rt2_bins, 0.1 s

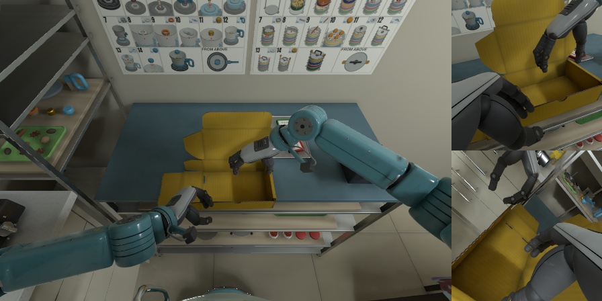R 454 -76 95, 6 -2 -100, 5 100 -1, 80, tips 15 -1 125, 21 94 125, 4 94 125. L 334 47 85, 3 -54 -84, -100 -6 0, 25, tips 15 -27 124, 21 -67 125, 4 -67 125. Base. Head 0 52. Camera 117 1 621, 62 0 -79, 0 -100 0

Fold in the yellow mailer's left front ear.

0 128 130 112 128 128 128 44 128 128 128 128 128 128 128 128 128 125 142 117 121 127 126 186 128 128 128 128 128 128 128 128 128 128 128 128 128 128
